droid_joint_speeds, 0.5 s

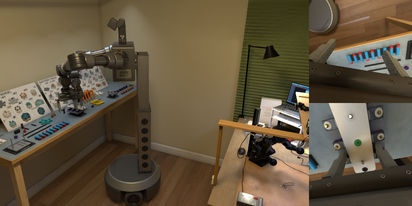R joints 83 -5 -113 84 -67 -5 31, 454 17 83, 0 0 -100, -52 -86 0, 68. L joints 106 52 -124 116 -67 0 93, 450 371 203, 0 0 -100, 85 53 0, 110. Torso joints 888. Base. Camera -3 2101 900, -9 -93 -36, -100 10 0

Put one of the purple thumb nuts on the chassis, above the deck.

[0.27, 0.28, 0.06, 0.68, -0.06, 0.03, -0.53, 0.38, 0.00, -0.01, 0.00, 0.00, 0.00, 0.00, 0.01, 0.00, 0.000, 0.000, 0.000, 0.000]
